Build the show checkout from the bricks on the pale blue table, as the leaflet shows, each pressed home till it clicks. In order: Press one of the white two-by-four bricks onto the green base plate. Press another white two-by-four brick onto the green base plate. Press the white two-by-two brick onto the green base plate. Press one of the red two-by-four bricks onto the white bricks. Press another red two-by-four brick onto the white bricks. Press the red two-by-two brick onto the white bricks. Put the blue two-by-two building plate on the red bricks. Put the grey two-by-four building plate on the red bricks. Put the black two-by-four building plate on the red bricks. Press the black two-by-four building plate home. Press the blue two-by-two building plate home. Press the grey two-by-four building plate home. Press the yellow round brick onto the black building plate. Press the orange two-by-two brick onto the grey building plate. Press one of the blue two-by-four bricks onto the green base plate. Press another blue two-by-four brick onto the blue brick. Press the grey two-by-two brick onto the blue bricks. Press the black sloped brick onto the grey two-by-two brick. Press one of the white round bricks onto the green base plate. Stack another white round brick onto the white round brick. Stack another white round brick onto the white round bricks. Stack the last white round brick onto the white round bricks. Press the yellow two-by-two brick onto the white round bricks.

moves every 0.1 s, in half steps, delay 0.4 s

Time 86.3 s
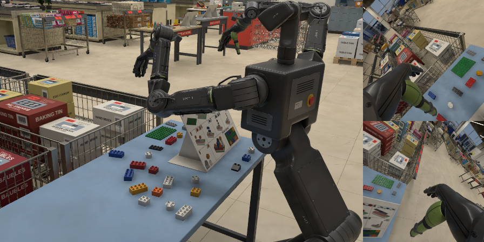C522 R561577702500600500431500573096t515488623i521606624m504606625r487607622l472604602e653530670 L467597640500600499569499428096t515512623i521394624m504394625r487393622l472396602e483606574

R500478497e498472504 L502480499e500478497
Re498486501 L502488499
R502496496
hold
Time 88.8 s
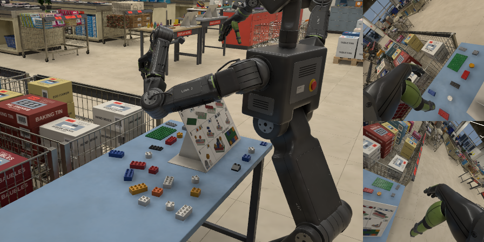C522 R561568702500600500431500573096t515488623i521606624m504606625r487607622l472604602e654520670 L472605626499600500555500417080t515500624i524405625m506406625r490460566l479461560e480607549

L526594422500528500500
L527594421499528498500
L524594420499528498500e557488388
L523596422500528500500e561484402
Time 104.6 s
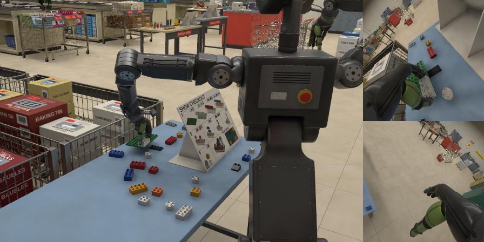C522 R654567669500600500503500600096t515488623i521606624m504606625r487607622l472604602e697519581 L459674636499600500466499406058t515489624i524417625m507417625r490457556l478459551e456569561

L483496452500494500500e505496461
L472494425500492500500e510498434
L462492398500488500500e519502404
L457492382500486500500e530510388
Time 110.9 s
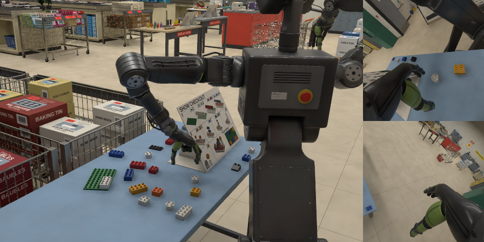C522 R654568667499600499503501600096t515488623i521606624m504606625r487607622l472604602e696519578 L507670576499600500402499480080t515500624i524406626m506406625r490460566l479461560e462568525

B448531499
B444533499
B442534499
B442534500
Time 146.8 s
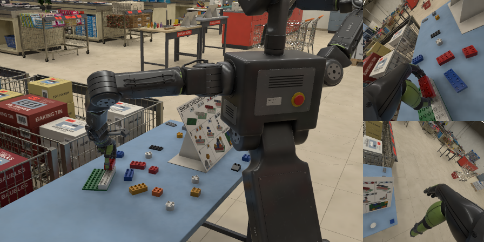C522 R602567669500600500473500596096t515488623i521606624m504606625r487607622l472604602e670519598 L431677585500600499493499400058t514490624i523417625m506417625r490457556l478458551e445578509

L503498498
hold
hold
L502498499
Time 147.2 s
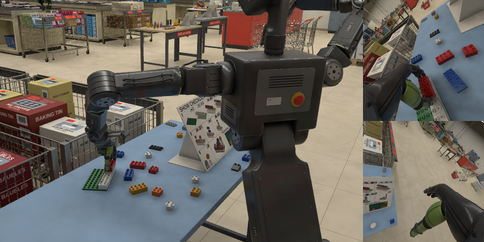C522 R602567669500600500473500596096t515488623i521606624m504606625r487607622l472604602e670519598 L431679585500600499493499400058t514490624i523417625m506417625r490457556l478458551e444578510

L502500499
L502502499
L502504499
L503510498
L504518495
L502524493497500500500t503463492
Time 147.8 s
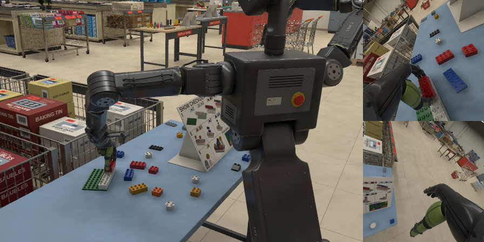C522 R602568669500600500473500596096t515488623i521606624m504606625r487607622l472604602e670519598 L431679585500600499493499400058t514490624i523417625m506417625r490457556l478458551e444578511

L502530493494500499500
L504528492498500497500
L504526489503502498500
L503522488504502499500
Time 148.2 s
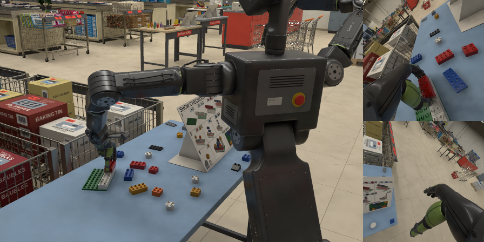C522 R603567669500600500473500596096t515488623i521606624m504606625r487607622l472604602e670519598 L431681585500600500494500400058t514490624i523418625m506418625r490457556l478458551e444579512

L501512492502502499500
L502502496496502498500
hold
L503502498
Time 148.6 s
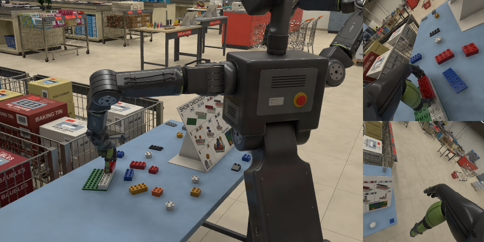C522 R604568669499600500473500596096t515488623i521606624m504606625r487607622l472604602e669519598 L431681586500600501494501400058t513491624i523418625m506418625r490457556l478458551e444579513

hold
hold
L502498496t502473496i499513498m500514497
L502496496t501492500i500504500m500504500
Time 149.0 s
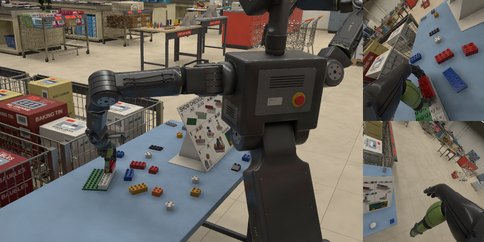C522 R602568669500600500472500596096t515488623i521606624m504606625r487607622l472604602e670519598 L431681586501600499494499400058t514491624i524418625m506418625r490457556l478458551e444579512

L502494496t500501500i500499500m500499500
L502488499t500503500i500496500m500497500
L503470500t500505500i500494500m500495500
L504454499t501511500i500487500m500486500r500502504l500501501
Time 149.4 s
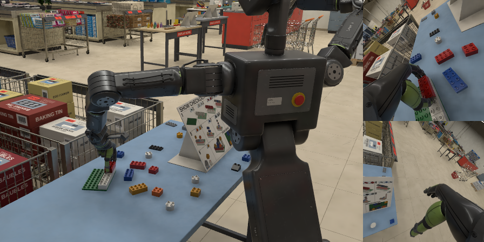C522 R602568669500600500473500596096t515488623i521606624m504606625r487607622l472604602e670519598 L431681585501600499494499400058t514491624i523418625m506418625r490457556l478458551e444578511

L502452499t501508500i500492500m500491500r500501504l501502505
L500458497t501503500r500501507l500502504
L502474499r500501505l501502504
Lt500498500r500501505l500501505
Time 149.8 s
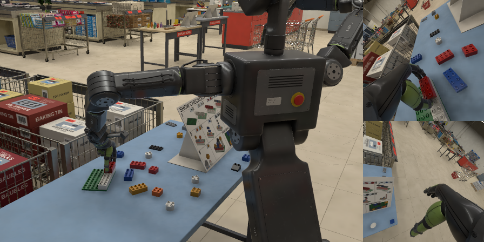C522 R602567669500600500472500596096t515488623i521606624m504606625r487607622l472604602e670519598 L431677585501600499494500400068t514496624i524413625m506414625r490457556l478458551e445577507

Lr500500502
L502498499r500500502
L506498501t500493500i500506500m500506500
L524502512501504502500t500486500i500512500m500512500
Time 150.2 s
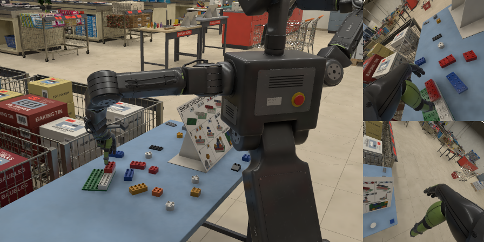C522 R602567669500600500473500596096t515488623i521606624m504606625r487607622l472604602e670519598 L431670585501600499494500400081t515502624i524406625m506406625r490459564l479461556e446576504

L548506526501506502500t500487500i500512500m500512500
L573512542500510500500t500499500i500501500m500503500
L587516554500512500500t501491500i500504500m500504500r500500499l501499499
L590520557500512503500t500497500i500505500m500505500r500501500l501500500
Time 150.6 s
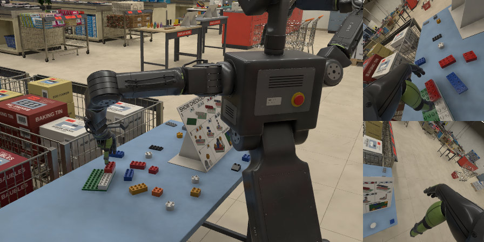C522 R602567669500600500473500596096t515488623i521606624m504606625r487607622l472604602e670519598 L431670586501600499493500400072t515497624i524410625m506409625r490460566l478461559e446576505

L579520550501510502500t500496500i500505500m500505500r500501500
L559522533501508502500t500494500i500504500m500504500r500500499
L536524517501506502500t501481497i499509499m500508498r500500498l500499498
L518516507t500496500i500503500m500503500r500499500l500499500
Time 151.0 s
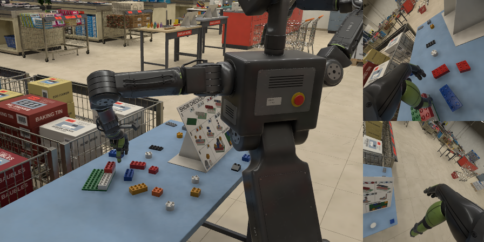C522 R602568669500600500473500596096t515488623i521606624m504606625r487607622l472604602e670519598 L449675597500600499485499401050t515484624i524420626m506420625r490460566l479461559e443579514

Lt500506501i500498500m500498501r500500501l500500501
L500498500
L500496500
hold
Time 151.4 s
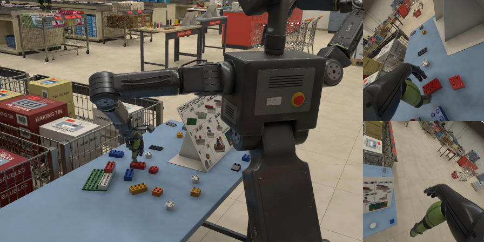C522 R602568669500600500473500596096t515488623i521606624m504606625r487607622l472604602e670519598 L457679602499600500480499402032t516473623i523427625m506426624r490460565l479461558e442582521

hold
hold
L499498498
hold
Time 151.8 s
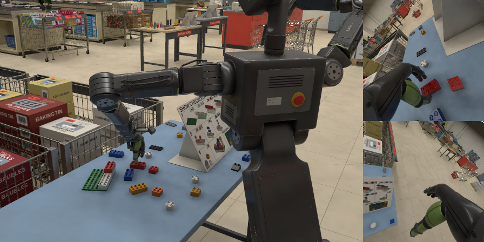C522 R602568669500600500473500596096t515488623i521606624m504606625r487607622l472604602e670519598 L457679602499600500480500402046t515483625i523423625m506423626r490460566l479461560e442582521

hold
hold
L503508500
L502522503499498498500
L501528502
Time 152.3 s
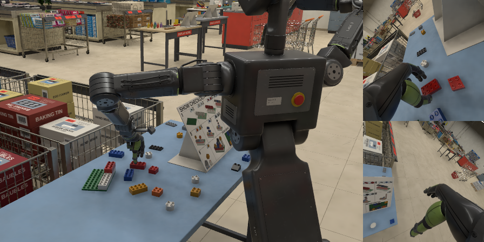C522 R602568669500600500473500596096t515488623i521606624m504606625r487607622l472604602e670519598 L457679602499600500480500402046t515483625i523423625m506423626r490460566l479461560e442582521

L502526499500500500500
L502514499
hold
hold
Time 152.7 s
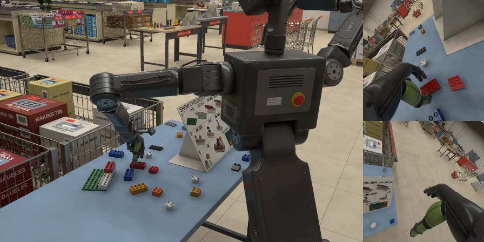C522 R602567669500600500473500596096t515488623i521606624m504606625r487607622l472604602e670519598 L457683603500600499481499402046t515483625i523423625m506423626r490460566l479461560e442584524

hold
L502500499t500486500i500512500m500512500
hold
L502500499t500486500i500512500m500513500
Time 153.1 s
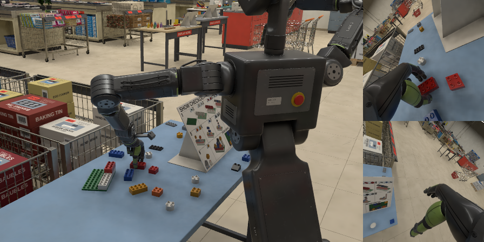C522 R602567669500600500473500596096t515488623i521606624m504606625r487607622l472604602e670519598 L457686603500600500481499402046t515483625i523423625m506423626r490460566l479461560e442585525

Lt500493498i500502499m500502498
Lt502479493i499508497m500507496r500500498l500500498
L500496497t503467486i498514495m499513493r500500497l501500497
L500474497500504500500t504466485i498517494m499516493r500500497
L500452497500510500500t504466486i498519494m499519493r500500497l501499497
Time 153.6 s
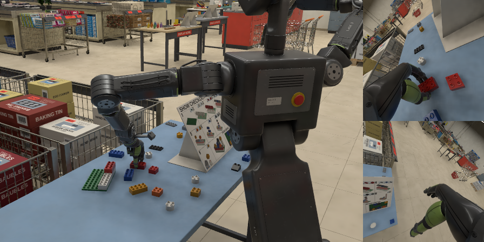C522 R602568669500600500473500596096t515488623i521606624m504606625r487607622l472604602e670519598 L457686603500600500481500402028t515475626i524432626m506432626r490460566l479461560e442585525

L498450494500518500500r500500497
L497460490500524500500m500518493r500500497l500500498
L496464488500528500500r500500497l500500498
L493466488500532500500
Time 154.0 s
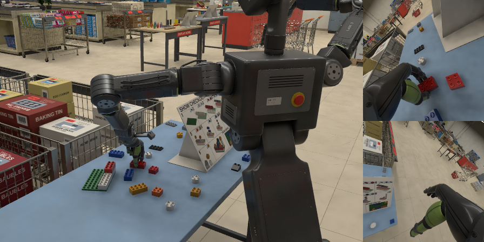C522 R602568669500600500473500596096t515488623i521606624m504606625r487607622l472604602e670519598 L457681603499600500478499403026t515472624i524432625m506431625r490460563l479461556e442582523

L479470473500540500500r500499497l500499498
L467476457500550500500
L461482447500556500500
L459488443500558500500r500499499l500499499
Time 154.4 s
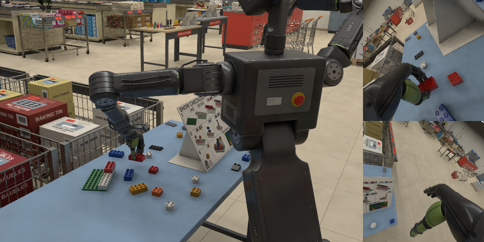C522 R602567669500600500473500596096t515488623i521606624m504606625r487607622l472604602e670519598 L455674600499600500459499409026t515472624i524432625m507432625r490460559l479460554e443580519

L457494445500556500500
L457498445500556500500
L457498445500558500500r499499499l500499499
L457498445500556500500
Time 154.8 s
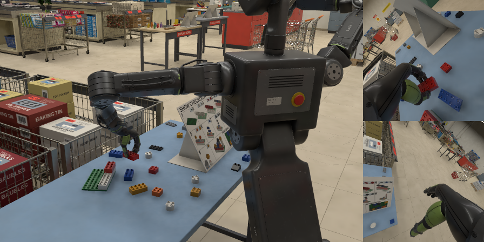C522 R602567669500600500473500596096t515488623i521606624m504606625r487607622l472604602e670519598 L449670591499600500431499428026t515472624i524432625m507432625r490459557l478459552e443579516

L456500443498556501500
L458502446498556501500
L466510456498550501500e497506532
L477516467498540501500
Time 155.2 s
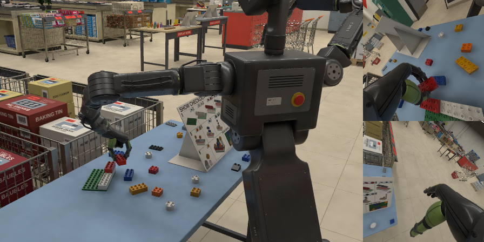C522 R602568669500600500473500596096t515488623i521606624m504606625r487607622l472604602e670519598 L439670579500600501407500462026t515472624i524432625m507432625r490458556l478458551e443580519

L487510483500524503500
hold
hold
L503498498498500501500
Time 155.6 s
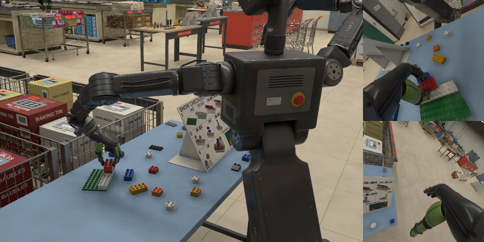C522 R602567669500600500472500596096t515488623i521606624m504606625r487607622l472604602e670519598 L431672568500600501400500502026t515472624i524432625m507432625r490458556l478458551e442582524

hold
L503506500497498500500
L502516503
L502520503499498498500
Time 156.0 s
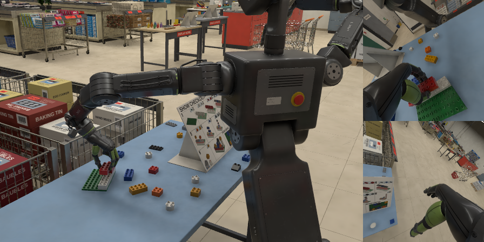C522 R602568669500600500473500596096t515488623i521606624m504606625r487607622l472604602e670519598 L430672567500600501400500506026t515472624i524432625m507432625r490458556l478458551e442582525

L501518502
L502514499
L503508500t505466485r500499500
hold
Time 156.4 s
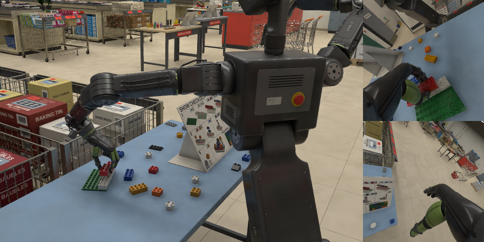C522 R602568669500600500473500596096t515488623i521606624m504606625r487607622l472604602e670519598 L430676568500600499400500505026t515472624i524432625m507432625r490458556l478458551e442584527

hold
hold
L500498500500502500500
L501498502500504500500
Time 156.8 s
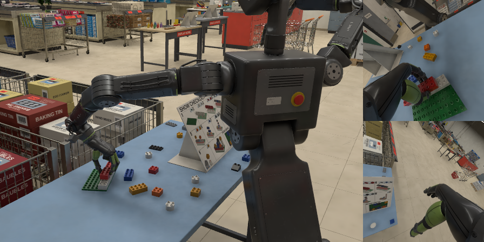C522 R602567669500600500473500596096t515488623i521606624m504606625r487607622l472604602e670519598 L430678568501600499400501505026t516472624i524432625m507432625r490458556l478458551e442585529

L503500500
L503500500
L502502499
L502504499
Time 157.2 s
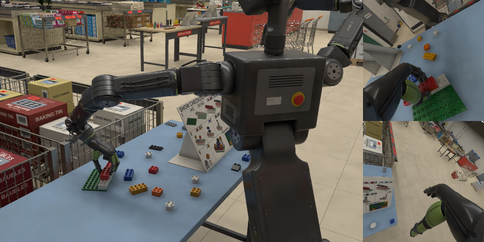C522 R602567669500600500473500596096t515488623i521606624m504606625r487607622l472604602e670519598 L430678568501600499400501505026t516472624i524432625m507432625r490457556l478458551e442586530

L500508497
L500514497501500502500
L500522497501500504500
L499530496
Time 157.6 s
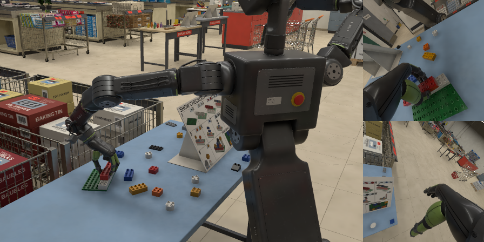C522 R602568669500600500473500596096t515488623i521606624m504606625r487607622l472604602e670519598 L430679569501600499400501506026t516472624i524432625m507432625r490457556l478458551e442586530

L498528494499500498500t503465486
L496520495499500493500
L498510497499502496500
L502500499500502503500
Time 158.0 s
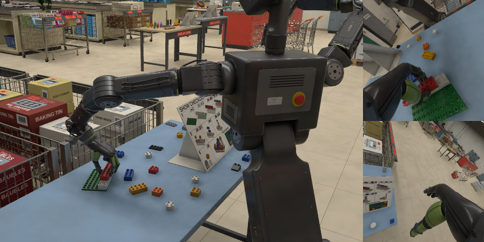C522 R603568669500600500473500596096t515488623i521606624m504606625r487607622l472604602e670519598 L430680568499600500400499506025t516473624i524432625m507432625r490457556l478458551e443587531

L502498499
hold
hold
hold
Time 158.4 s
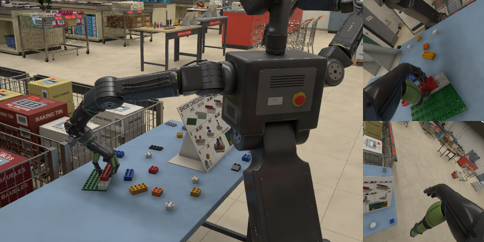C522 R602568669500600500473500596096t515488623i521606624m504606625r487607622l472604602e670519598 L430680568501600500400501507026t516473624i524432625m507433624r490457556l478458551e443587531

L502496499t501481495i498509498m499509497
L500494497t500499500i500500501m500501500
L500492497t500502500i500498500m500498500
L503486498t500503500i501496500m500496500
L506466501t500511499i500489499m500490500r500501502l500501501
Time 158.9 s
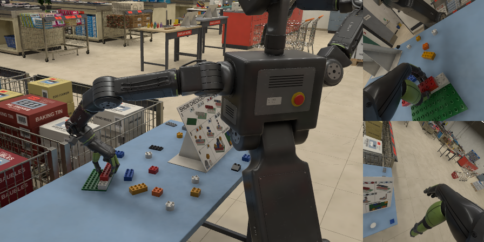C522 R602568669500600500473500596096t515488623i521606624m504606625r487607622l472604602e670519598 L430680568501600500400501507026t516473624i524432625m507432625r490457556l478458551e443587531

L514450505m500490500r500503503l501502505
L547460522498508501500t500506500i499496500m500495500r500502506l500501503
L582482538498518501500r500501504l501502505e498486501
L601498548501522502500t499499500r500500503l500500503e497494520
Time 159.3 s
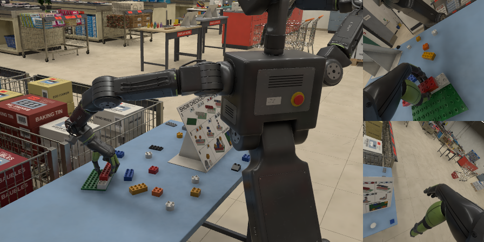C522 R602567669500600500473500596096t515488623i521606624m504606625r487607622l472604602e670519598 L430678568501600500400501507033t516477625i525429625m507429625r490457556l478458551e442585529

L603506552501520502500m499501500r500500502
L605510550500520500500r500500502l500500502
L605512550502520499500r500500502
L598514545502520499500r500500502
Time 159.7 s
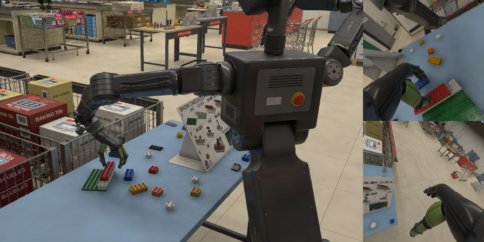C522 R602567669500600500473500596096t515488623i521606624m504606625r487607622l472604602e670519598 L442672574500600500401500515048t516485624i524422625m507422625r490460562l478460556e442582528

L586514540500518500500r500500502l501500501
L563518529500514500500e509512551
L536522517503510500500l501501501
L518514507
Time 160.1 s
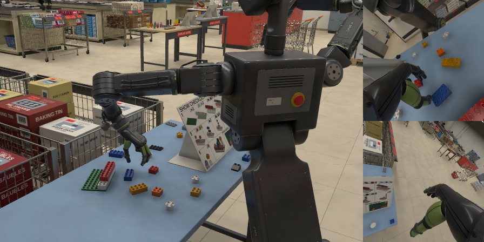C522 R602568669500600500473500596096t515488623i521606624m504606625r487607622l472604602e670519598 L463675585500600500405500530047t515484624i524423625m506422625r490460564l478460558e443585538

hold
L500498497
hold
hold
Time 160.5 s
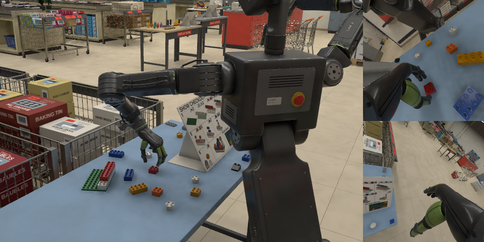C522 R602568669500600500472500596096t515488623i521606624m504606625r487607622l472604602e670519598 L475680591499600501408499539047t515484624i524423625m506422625r490460566l479461560e444588545

hold
L500510500
L500522500497500500500
L502526499
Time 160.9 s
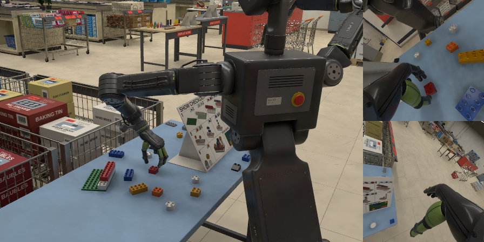C522 R602567669500600500473500596096t515488623i521606624m504606625r487607622l472604602e670519598 L475680591499600501408499539047t515484624i524423625m506422625r490460566l479461560e444588545

L502524499500500500500
L502514499
hold
hold
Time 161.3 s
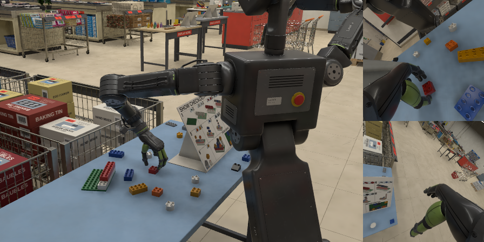C522 R602568669500600500473500596096t515488623i521606624m504606625r487607622l472604602e670519598 L475684591500600500408500539047t515484624i524423625m506422625r490460566l479461560e445590547

hold
L500500500t500489500i500512500m500511500
hold
L502500499t500489500i500513500m500512500
Lt500493500i500503500m500505500
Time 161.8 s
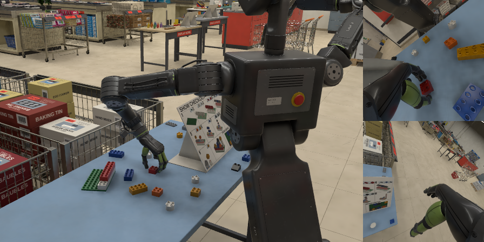C522 R602567669500600500473500596096t515488623i521606624m504606625r487607622l472604602e670519598 L475686591500600500408500539047t515484624i524423625m506422625r490460566l479461560e445591548

Lt501491498i499505498m500503498r500500499l500500499
L500494497t502480494i498509497m500508496r500500497l500500497
L500472497t503471489i498514495m500513494l501500497
L498448497t503472490r500500497
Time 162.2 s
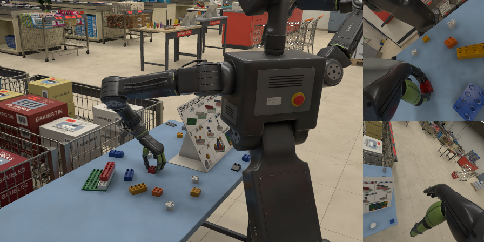C522 R602568669500600500473500596096t515488623i521606624m504606625r487607622l472604602e670519598 L475686591500600500408500539028t515476625i524434626m506433626r490460566l479461560e445591548

L483436485500498500500t503471490i498517495m499515495r500500497l501499497
L464438470500496500500t503472490
L437458448500490500500r500500497l500500498e488470436
L417480432500482500500i498516495r500499497l500500498e492474428
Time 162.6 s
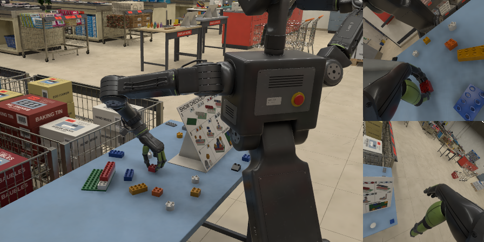C522 R602568669500600500473500596096t515488623i521606624m504606625r487607622l472604602e670519598 L475681591500600500408499539026t515474624i524433625m507433625r490460563l479461557e444589546

L408492424500480500500
L407494423500480500500
L410494426500480500500r500499498l500499498
L411494427500480500500
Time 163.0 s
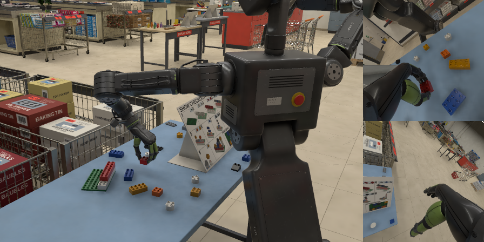C522 R602567669500600500472500596096t515488623i521606624m504606625r487607622l472604602e670520598 L460672579499600501405499530026t515474624i524434626m506433625r490460559l479460553e442582532

L417494432500482500500
L426496441498484501500r499499499l500499499
L446504456500488503500
L464510470500490503500
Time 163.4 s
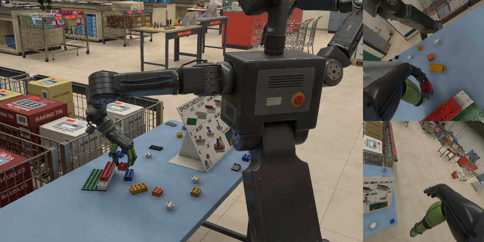C522 R602567669500600500473500596096t515488623i521606624m504606625r487607622l472604602e670519598 L442671565500600501401500517026t515474624i524434626m506433625r490459557l479459552e443580519

L485508484
hold
hold
hold
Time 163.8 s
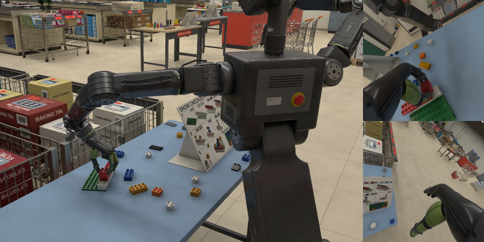C522 R602567669500600500473500596096t515488623i521606624m504606625r487607622l472604602e670519598 L429672555499600501400499507026t515474624i524434626m506433625r490458556l478458551e443580516

hold
hold
hold
hold
